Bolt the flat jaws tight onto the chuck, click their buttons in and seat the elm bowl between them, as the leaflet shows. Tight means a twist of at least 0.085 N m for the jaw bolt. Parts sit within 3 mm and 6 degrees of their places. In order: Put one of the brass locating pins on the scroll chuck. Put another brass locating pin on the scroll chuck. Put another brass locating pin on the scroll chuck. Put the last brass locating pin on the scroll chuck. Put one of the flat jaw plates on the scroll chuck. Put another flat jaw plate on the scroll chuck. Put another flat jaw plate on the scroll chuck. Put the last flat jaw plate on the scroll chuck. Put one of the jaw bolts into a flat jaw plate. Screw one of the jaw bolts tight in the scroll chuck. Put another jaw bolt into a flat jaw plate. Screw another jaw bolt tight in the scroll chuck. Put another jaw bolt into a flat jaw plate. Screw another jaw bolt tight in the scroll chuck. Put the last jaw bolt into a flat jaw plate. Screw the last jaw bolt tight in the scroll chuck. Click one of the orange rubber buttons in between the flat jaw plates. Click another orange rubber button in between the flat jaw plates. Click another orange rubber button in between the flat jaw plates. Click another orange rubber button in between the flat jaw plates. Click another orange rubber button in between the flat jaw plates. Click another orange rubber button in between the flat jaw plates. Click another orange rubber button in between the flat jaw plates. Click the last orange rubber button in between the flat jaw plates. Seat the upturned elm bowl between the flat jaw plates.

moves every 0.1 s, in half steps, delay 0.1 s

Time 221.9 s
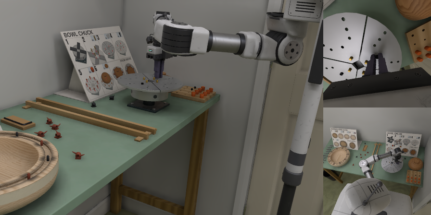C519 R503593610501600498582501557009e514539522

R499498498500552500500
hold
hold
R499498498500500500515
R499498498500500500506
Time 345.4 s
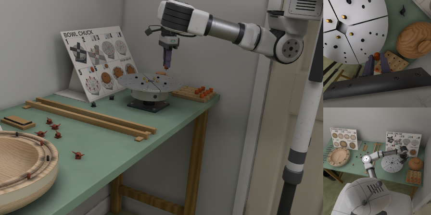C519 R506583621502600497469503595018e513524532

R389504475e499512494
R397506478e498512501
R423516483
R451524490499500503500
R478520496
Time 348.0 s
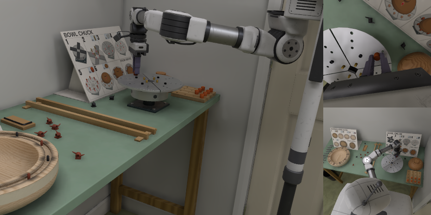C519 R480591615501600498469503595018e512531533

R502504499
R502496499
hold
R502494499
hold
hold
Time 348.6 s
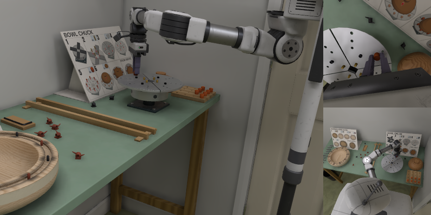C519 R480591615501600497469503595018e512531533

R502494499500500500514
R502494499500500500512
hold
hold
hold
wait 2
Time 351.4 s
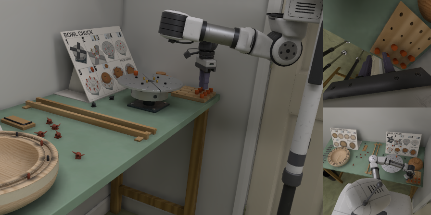C519 R553606625501600497469503595030e511533548

R500500500
R500500500
hold
R500508500
R500516500
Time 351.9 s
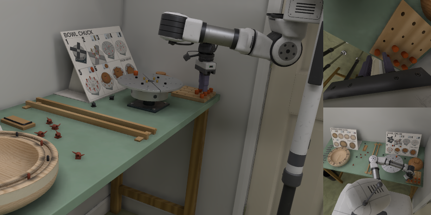C519 R553607625501600498469503595030e511533547

R500522500
R498524501
R500524500
R501520502
R500512500
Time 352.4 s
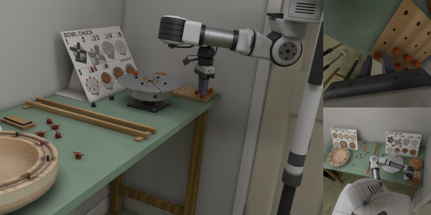C519 R553612625501600498469503595030e511537548

R500506500
hold
hold
R500498500500500500470
hold
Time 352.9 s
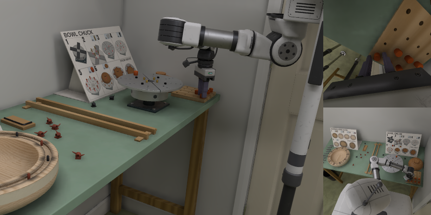C519 R553614625501600498469503595030e511537548

hold
hold
hold
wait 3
R500486500
R500466500e502476499
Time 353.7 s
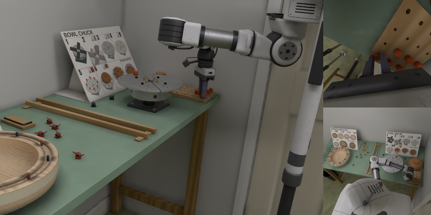C519 R553613625501600498469503595018e511537548

R497442499e502464492
R492422498e504460486
R481408494e505454472
R467400488e508452464
R445408482e508460452
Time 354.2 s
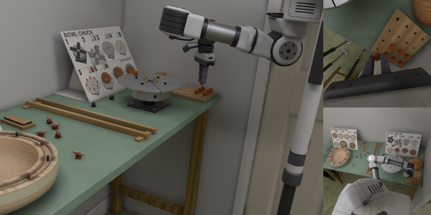C519 R549593624501600498469503595018e512526543

R424424477500500500500e508472443
R405452471e507488437
R395474465e507500437
R390490464499500503500e506508444
R390498464e507510453
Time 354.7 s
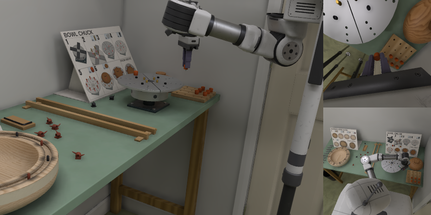C519 R526581616502600498469503595018e514523528

R389502467e505514459
R388502465e505510468
R390502464e505506472
R390502464
R390502464499500503500
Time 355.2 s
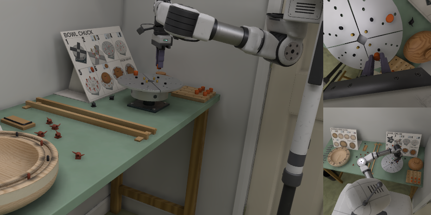C519 R498581607502600498469503595018e516526520

R391502466
R393504466e498508501
R401510467e496506509
R429524477
R459536488
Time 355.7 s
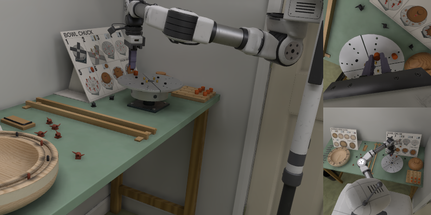C519 R473583599502600498469503595018e515529521

R485526497
R496510500
hold
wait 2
R500508500
R503514501
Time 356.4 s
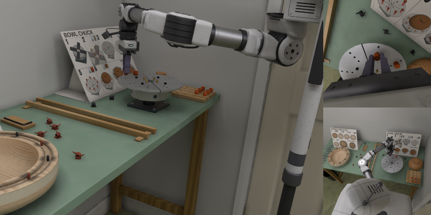C519 R471587598502600498469503595018e514532521

R503516501
R501510502
R500508500
R500508500
hold
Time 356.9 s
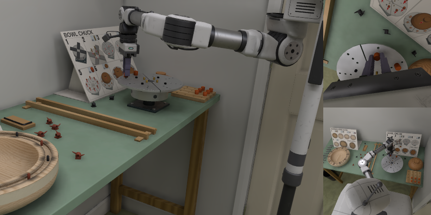C519 R472590598502600498469503595018e514533521

hold
hold
R500504500
R500508500
R500510500
R500512500
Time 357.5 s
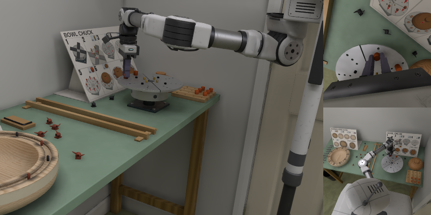C519 R471591599501600498469503595018e514534521

hold
hold
R502504499
R502498499
R502496499
hold
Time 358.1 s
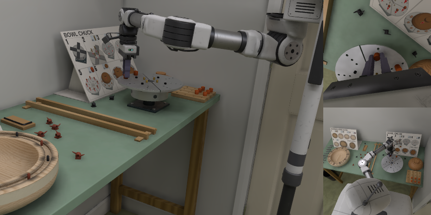C519 R471591599501600498469502595018e514534521

hold
R502496499500500500514
R502496499500500500512
hold
hold
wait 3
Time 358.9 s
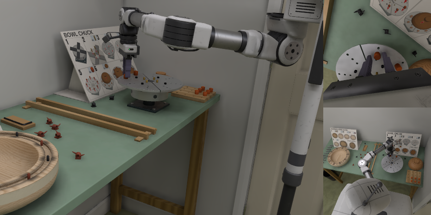C519 R472591598501600498469502595030e514534521

hold
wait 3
R505482504e503480501
R516466509e502474504
R547466525e502478504
R579482542e500490504
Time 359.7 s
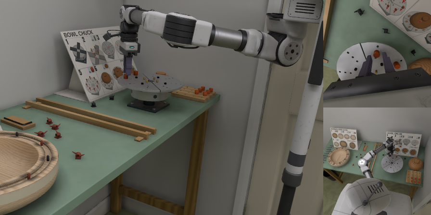C519 R474586600501600498469502595030e515530521

R598494552e498492513
R604496553e497488520
R605498552e496492522
R605500552501500497500e495494532
R604500553e494492540
